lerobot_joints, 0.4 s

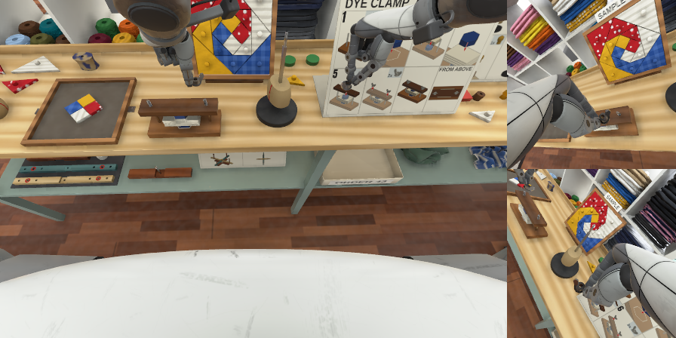R joints 95 87 -87 124 -92 48 -149, 505 -209 1073, 0 0 -100, 86 52 0, 0, tips 17 42 134, 18 56 135, 7 49 68, -11 47 60. L joints 95 57 -73 124 -109 101 -70, 504 140 1072, 0 1 -100, -90 -43 0, 0, tips 17 -41 134, 18 -55 136, 7 -49 68, -11 -47 60. Torso joints 710. Base. Head 0 62. Camera 119 0 1389, 47 0 -88, 0 -100 0
{"right_j1.pos": 94.9, "right_j2.pos": 87.3, "right_j3.pos": -86.9, "right_j4.pos": 123.9, "right_j5.pos": -92.2, "right_j6.pos": 48.0, "right_j7.pos": -149.2, "right_grip.pos": 0, "right_thumb_x.pos": 17.2, "right_thumb_y.pos": 42.1, "right_thumb_z.pos": 133.8, "right_index_x.pos": 17.9, "right_index_y.pos": 56.2, "right_index_z.pos": 135.5, "right_middle_x.pos": 7.1, "right_middle_y.pos": 48.6, "right_middle_z.pos": 67.6, "right_ring_x.pos": -11.0, "right_ring_y.pos": 46.9, "right_ring_z.pos": 60.3, "left_j1.pos": 95.3, "left_j2.pos": 57.2, "left_j3.pos": -73.2, "left_j4.pos": 124.5, "left_j5.pos": -108.5, "left_j6.pos": 101.3, "left_j7.pos": -70.0, "left_grip.pos": 0, "left_thumb_x.pos": 17.0, "left_thumb_y.pos": -41.1, "left_thumb_z.pos": 134.3, "left_index_x.pos": 18.2, "left_index_y.pos": -55.1, "left_index_z.pos": 135.5, "left_middle_x.pos": 6.8, "left_middle_y.pos": -48.8, "left_middle_z.pos": 67.5, "left_ring_x.pos": -10.9, "left_ring_y.pos": -46.8, "left_ring_z.pos": 60.4, "t1.pos": 710.2, "forward.pos": 0.0, "left.pos": 0.0, "turn_left.pos": 0.0, "pan.pos": -0.1, "tilt.pos": 62.0}

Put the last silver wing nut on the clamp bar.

{"right_j1.pos": 94.8, "right_j2.pos": 87.4, "right_j3.pos": -86.9, "right_j4.pos": 123.8, "right_j5.pos": -92.1, "right_j6.pos": 47.9, "right_j7.pos": -149.4, "right_grip.pos": 0, "right_thumb_x.pos": 17.2, "right_thumb_y.pos": 58.4, "right_thumb_z.pos": 127.6, "right_index_x.pos": 20.8, "right_index_y.pos": 40.2, "right_index_z.pos": 128.8, "right_middle_x.pos": 7.0, "right_middle_y.pos": 48.1, "right_middle_z.pos": 68.0, "right_ring_x.pos": -11.0, "right_ring_y.pos": 46.3, "right_ring_z.pos": 60.4, "left_j1.pos": 95.3, "left_j2.pos": 57.1, "left_j3.pos": -73.2, "left_j4.pos": 124.3, "left_j5.pos": -108.5, "left_j6.pos": 101.4, "left_j7.pos": -70.0, "left_grip.pos": 0, "left_thumb_x.pos": 25.8, "left_thumb_y.pos": -60.2, "left_thumb_z.pos": 127.4, "left_index_x.pos": 20.7, "left_index_y.pos": -39.3, "left_index_z.pos": 129.1, "left_middle_x.pos": 6.8, "left_middle_y.pos": -48.3, "left_middle_z.pos": 67.3, "left_ring_x.pos": -10.9, "left_ring_y.pos": -46.9, "left_ring_z.pos": 60.4, "t1.pos": 710.2, "forward.pos": -5.3, "left.pos": 94.6, "turn_left.pos": 0.0, "pan.pos": -0.1, "tilt.pos": 61.9}
